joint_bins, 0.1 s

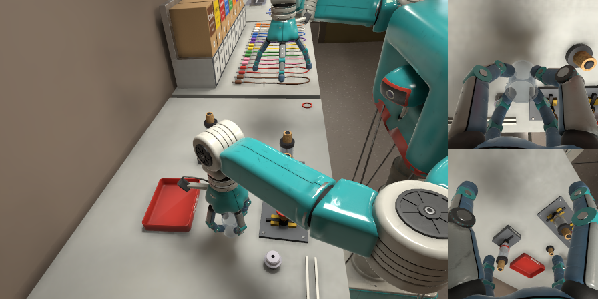R joints 93 29 -50 91 96 -114 -7, 417 -49 256, 0 0 -100, 0 100 0, 126, tips 0 -73 123, 72 0 123, 0 72 123, -72 0 123. L joints 68 61 -61 86 -94 90 -11, 520 339 70, 0 0 -100, 67 -74 0, 31, tips 0 21 123, 24 0 123, 0 -23 123, -21 0 123. Torso joints 456. Base. Camera 425 689 564, 19 -76 -63, -98 -16 -10

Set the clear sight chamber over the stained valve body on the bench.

128 128 128 128 128 128 128 255 128 128 128 128 128 128 128 128 128 128 128 128 127 127 127 127 127 127 128 32 128 128 128 128 128 128 128 128 128 128 128 129 128 128 128 128
